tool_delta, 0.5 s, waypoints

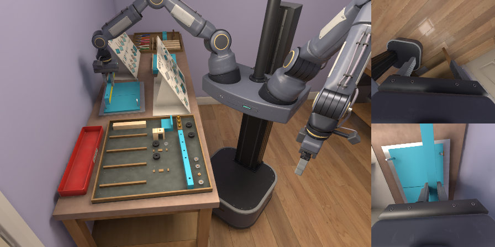R -386 589 1070, -1 100 0, -99 -1 -16, 19. L 382 573 525, -1 100 1, -60 0 -80, 90. Base. Camera 713, 0 62 78, 100 0 0

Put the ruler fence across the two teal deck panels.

R449530520500500500492 L500500500 B500500500
